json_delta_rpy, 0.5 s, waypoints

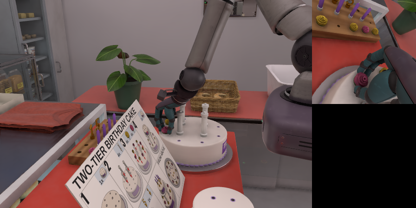R 494 -94 108, 0 0 -100, 91 -41 0, 23, tips 15 26 125, 24 64 126, 6 65 125, -10 43 56, -22 41 51. Base. Camera 107 727 539, 43 -83 -35, -89 -45 -2

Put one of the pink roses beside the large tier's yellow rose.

{"arm": {"position": {"x": 19.2, "y": -10.8, "z": 30.3}, "rotation": {"roll": 0.0, "pitch": 0.1, "yaw": 2.8}, "grip": 0.42, "thumb": {"thumb_x": -0.2, "thumb_y": -8.3, "thumb_z": 0.0}, "index": {"index_x": -0.7, "index_y": 11.2, "index_z": 0.1}, "middle": {"middle_x": 0.0, "middle_y": 9.6, "middle_z": 0.1}, "ring": {"ring_x": 0.1, "ring_y": -1.7, "ring_z": 5.9}, "little": {"little_x": 0.5, "little_y": -2.2, "little_z": 3.8}}}
